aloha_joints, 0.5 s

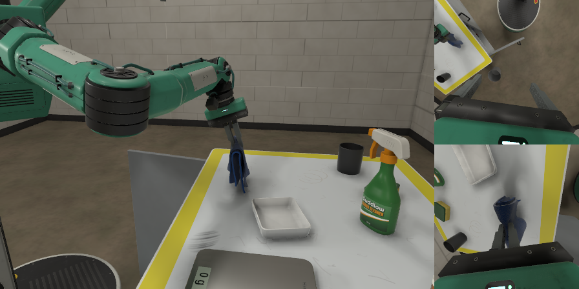R joints 43 74 -46 112 61 -88 -16, 538 -493 475, 24 -21 -95, -71 62 -32, 9. L joints 137 -1 -112 57 141 -100 54, 575 -61 900, 0 0 -100, 0 100 0, 110. Torso joints 637. Camera 1 -1155 763, 55 77 -32, 82 -58 0
[2.398, -0.016, -1.947, 1.003, 2.453, -1.748, 0.937, 1.00, 0.758, 1.297, -0.806, 1.956, 1.060, -1.531, -0.278, 0.08, 0.637]

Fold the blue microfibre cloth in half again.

[2.398, -0.016, -1.947, 1.003, 2.452, -1.747, 0.937, 1.00, 0.743, 1.317, -0.808, 2.002, 1.001, -1.518, -0.205, 0.05, 0.637]
